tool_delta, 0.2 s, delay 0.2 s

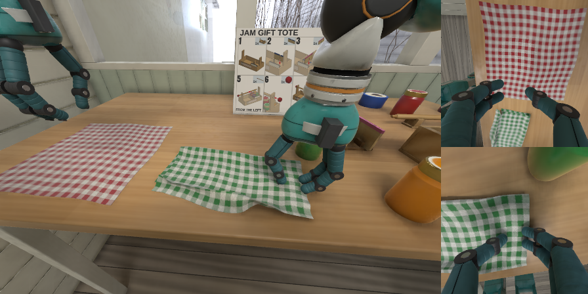R 134 202 185, 0 100 0, 97 0 -23, 23, tips 0 -20 145, 12 20 146, -12 19 146. L -267 88 251, 0 100 0, 10 0 100, 35, tips 0 26 145, 12 -26 147, -12 -25 146. Base. Head 5 35. Camera 219, 0 57 82, 100 0 0

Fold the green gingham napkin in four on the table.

R500500503500500500492t500504500i500495500m500496500 L500500500500500500501t500501500i500501500m500500500
